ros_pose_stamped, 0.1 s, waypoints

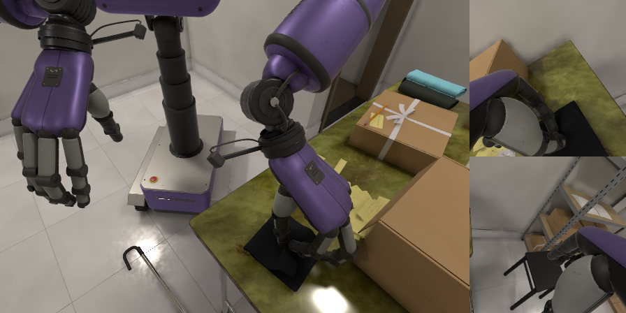R 751 34 915, 0 0 -100, 100 0 0, 168, tips 26 -19 216, 37 182 218, 7 183 219, -22 184 213, -49 181 180. L 844 505 792, 3 -3 -100, -58 -82 0, 31, tips 36 -57 220, 37 -81 206, 7 -146 219, -17 -71 117, -37 -68 105. Camera 1140 380 1355, -71 -5 -71, -9 100 1
right_pose: {position: {x: 0.7506, y: 0.0343, z: 0.9149}, orientation: {x: -0.707, y: -0.707, z: 0.000, w: 0.000}}
right_gripper: {position: 0.1680}
right_thumb: {thumb_x: 0.0262, thumb_y: -0.0185, thumb_z: 0.2162}
right_index: {index_x: 0.0368, index_y: 0.1824, index_z: 0.2183}
right_middle: {middle_x: 0.0070, middle_y: 0.1831, middle_z: 0.2193}
right_ring: {ring_x: -0.0219, ring_y: 0.1838, ring_z: 0.2128}
right_little: {little_x: -0.0491, little_y: 0.1807, little_z: 0.1800}
left_pose: {position: {x: 0.8445, y: 0.5048, z: 0.7923}, orientation: {x: 0.953, y: -0.302, z: 0.020, w: 0.008}}
left_gripper: {position: 0.0306}
left_thumb: {thumb_x: 0.0365, thumb_y: -0.0567, thumb_z: 0.2204}
left_index: {index_x: 0.0371, index_y: -0.0813, index_z: 0.2062}
left_middle: {middle_x: 0.0066, middle_y: -0.1456, middle_z: 0.2191}
left_ring: {ring_x: -0.0172, ring_y: -0.0708, ring_z: 0.1168}
left_little: {little_x: -0.0374, little_y: -0.0680, little_z: 0.1046}

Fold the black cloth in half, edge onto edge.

right_pose: {position: {x: 0.7507, y: 0.0354, z: 0.9144}, orientation: {x: -0.707, y: -0.707, z: 0.000, w: 0.000}}
right_thumb: {thumb_x: 0.0261, thumb_y: -0.0185, thumb_z: 0.2162}
right_index: {index_x: 0.0369, index_y: 0.1823, index_z: 0.2183}
left_pose: {position: {x: 0.8437, y: 0.5051, z: 0.7881}, orientation: {x: 0.953, y: -0.301, z: 0.024, w: 0.007}}
left_gripper: {position: 0.0150}
left_thumb: {thumb_x: 0.0365, thumb_y: -0.0658, thumb_z: 0.2184}
left_index: {index_x: 0.0351, index_y: -0.0735, index_z: 0.2019}
left_middle: {middle_x: 0.0065, middle_y: -0.1457, middle_z: 0.2191}
left_ring: {ring_x: -0.0173, ring_y: -0.0709, ring_z: 0.1167}
left_little: {little_x: -0.0370, little_y: -0.0684, little_z: 0.1041}
